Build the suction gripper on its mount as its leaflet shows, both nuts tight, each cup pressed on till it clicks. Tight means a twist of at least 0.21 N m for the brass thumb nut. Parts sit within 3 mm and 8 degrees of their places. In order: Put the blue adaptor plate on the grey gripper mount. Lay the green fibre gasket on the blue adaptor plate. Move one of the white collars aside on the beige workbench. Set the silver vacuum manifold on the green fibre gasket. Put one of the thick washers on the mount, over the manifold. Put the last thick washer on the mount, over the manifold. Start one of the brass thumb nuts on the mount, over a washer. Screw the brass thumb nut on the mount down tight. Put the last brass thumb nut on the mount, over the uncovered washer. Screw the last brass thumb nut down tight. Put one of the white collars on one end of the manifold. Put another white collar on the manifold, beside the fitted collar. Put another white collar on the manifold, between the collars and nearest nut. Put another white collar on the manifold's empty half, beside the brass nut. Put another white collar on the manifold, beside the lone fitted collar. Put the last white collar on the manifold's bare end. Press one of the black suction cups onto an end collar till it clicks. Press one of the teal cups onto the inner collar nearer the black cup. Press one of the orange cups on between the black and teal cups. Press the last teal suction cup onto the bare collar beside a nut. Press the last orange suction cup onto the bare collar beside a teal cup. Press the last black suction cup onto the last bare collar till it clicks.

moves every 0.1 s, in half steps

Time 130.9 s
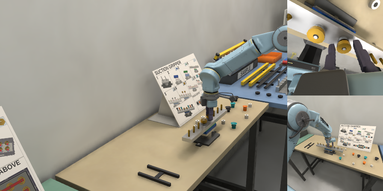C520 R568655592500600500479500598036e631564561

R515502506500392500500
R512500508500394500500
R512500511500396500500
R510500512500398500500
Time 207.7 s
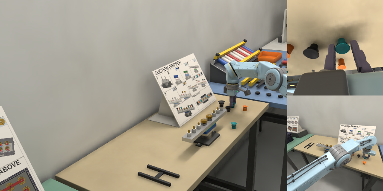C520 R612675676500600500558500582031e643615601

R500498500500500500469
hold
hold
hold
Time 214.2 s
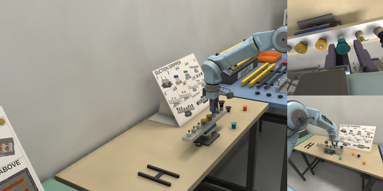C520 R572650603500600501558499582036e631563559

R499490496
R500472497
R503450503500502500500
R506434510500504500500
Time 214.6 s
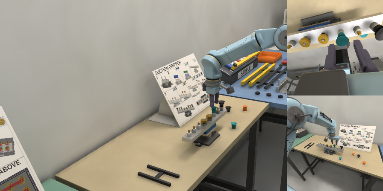C520 R572642603500600501559499581036e632561557

R526446531500512500500
R549480558500522500500
R563512578498528501503
R567528582498530501503
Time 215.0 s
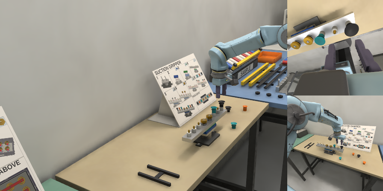C520 R583639616500600501572500570039e637561560

R567534582500530500495
R568538584500528500500
R568536584500528500500
R568534584500528500505
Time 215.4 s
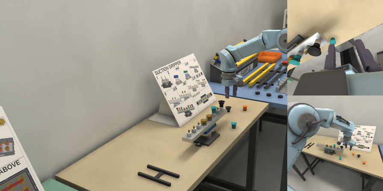C520 R596646632500600500584500555039e640567570

R565534581500530500500
R566532578500530500500
R567532580500530500500
R568534581500528500500
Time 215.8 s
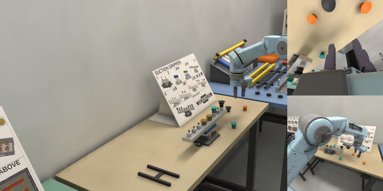C520 R612654652500600500595500532034e644576581

R563540575500526500500
R555548566500524500500
R540550547502518499500
R519544523
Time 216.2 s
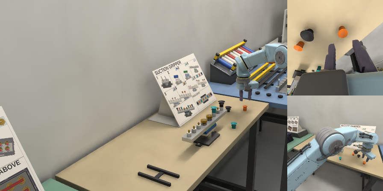C520 R623664665501600500598500517034e647587591

R506530508501502502500
R501514502
hold
hold
hold
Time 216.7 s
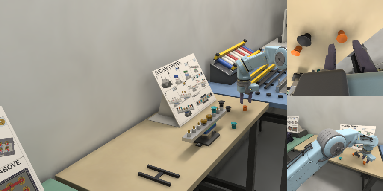C520 R623667665500600500599500517034e648589592

R498510501
R498520501
R498524501
R500522500e505510506
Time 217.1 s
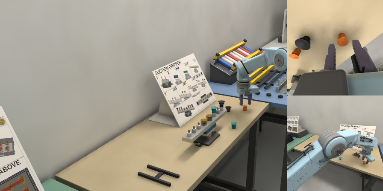C520 R623670665500600500599500517034e648591593

R503522500e506510508
R504520502500502500493e502508506
R504512502e501504504
R504504502e503502503
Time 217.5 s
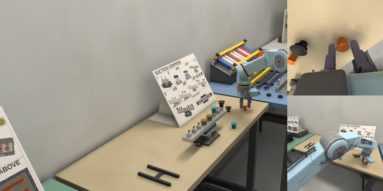C520 R623674666500600500599500516027e648593594

R504500502
hold
hold
R500500500500498500473
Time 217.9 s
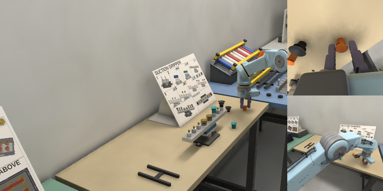C520 R624674666500600500599500516027e649593594

hold
hold
hold
hold
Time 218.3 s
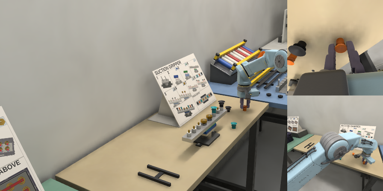C520 R624674666500600500599500517023e649593594

hold
hold
hold
R500482500
R495462497
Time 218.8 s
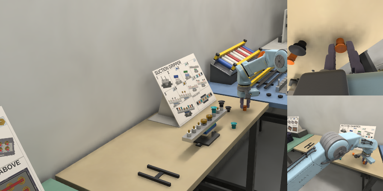C520 R624673666500600500599500517022e649592594

R476448478
R456446456
R446448441
R440452435
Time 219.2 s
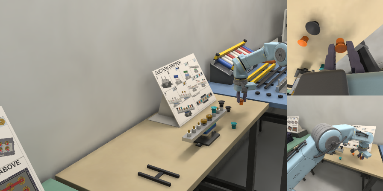C520 R616662658500600500599500517022e645582587

R435450432
R432448429499500498500
R437450428
R438450429
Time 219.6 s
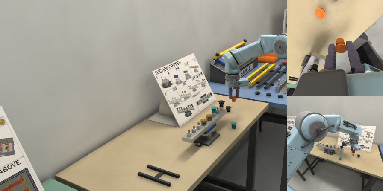C520 R602651642500600500599500517022e639572575

R438446429500500500500
R437444428
R434446425
R435456426
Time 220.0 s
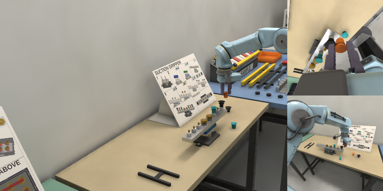C520 R589640628500600501599500517022e635564563

R439486434
R449516446
R470534468
R490536488
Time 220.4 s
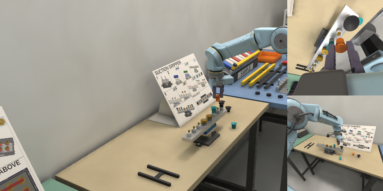C520 R577639615500600500599500517022e630563558

R499524498
hold
hold
hold
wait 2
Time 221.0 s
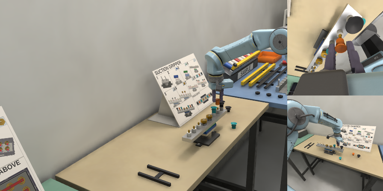C520 R577643614500600500599500517022e629564558

R500502500
R500506500
R500510500
R500512500
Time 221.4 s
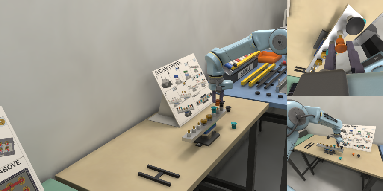C520 R577645614500600500599500517022e629564559

R500512500
R500512500
R500512500
R501510502
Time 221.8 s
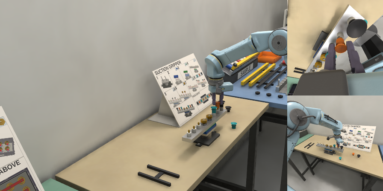C520 R577647614500600500599500517022e629565559

R501510502e502504509
R500514500e502504509
R498518501
R497520503500500500500
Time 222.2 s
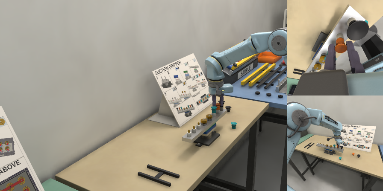C520 R577649614501600500599499517022e629565560

R497512503
R497516503
R498502501500500500500
hold
